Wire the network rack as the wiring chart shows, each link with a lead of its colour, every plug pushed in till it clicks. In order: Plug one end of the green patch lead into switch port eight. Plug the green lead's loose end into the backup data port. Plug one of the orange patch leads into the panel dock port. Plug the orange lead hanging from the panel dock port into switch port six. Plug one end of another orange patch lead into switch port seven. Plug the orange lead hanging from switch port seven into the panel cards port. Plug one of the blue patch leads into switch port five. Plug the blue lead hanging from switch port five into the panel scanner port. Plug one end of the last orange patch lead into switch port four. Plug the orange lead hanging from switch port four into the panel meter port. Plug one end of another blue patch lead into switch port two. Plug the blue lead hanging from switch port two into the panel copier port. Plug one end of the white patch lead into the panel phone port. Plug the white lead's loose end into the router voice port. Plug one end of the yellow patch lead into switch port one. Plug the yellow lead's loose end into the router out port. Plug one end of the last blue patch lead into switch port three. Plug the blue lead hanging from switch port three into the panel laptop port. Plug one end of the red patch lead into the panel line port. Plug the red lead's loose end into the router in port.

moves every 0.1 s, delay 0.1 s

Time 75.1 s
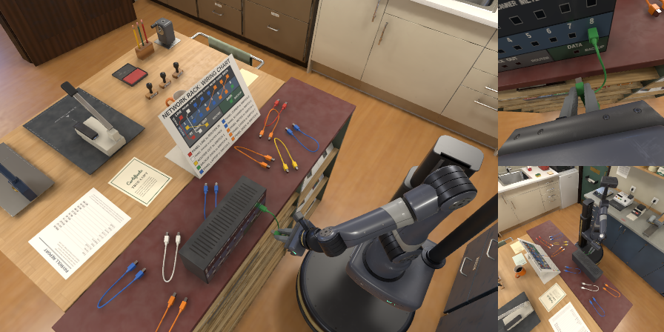C556 R528771369441570540551494586015e632684362

R488501508496505502500
R489502508
R488502508
R487501509
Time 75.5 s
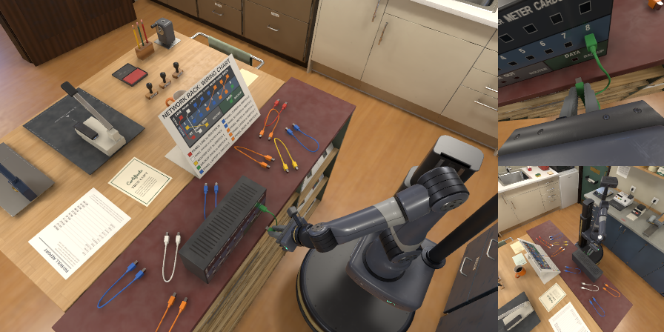C556 R523772372442571540557500582015e627685361

R487500509
R489499508
R491500507
R493501506
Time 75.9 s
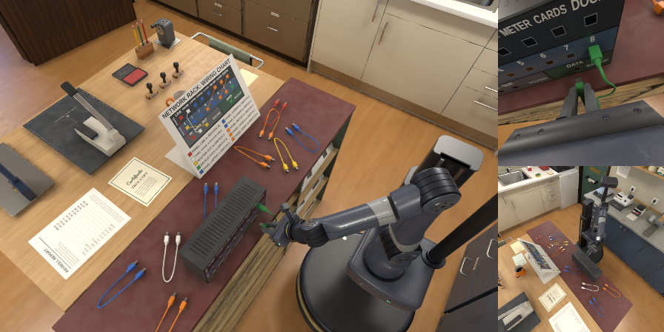C556 R517772376442571540557500582015e622685361

R495500503
hold
hold
R500500500
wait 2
R499501501
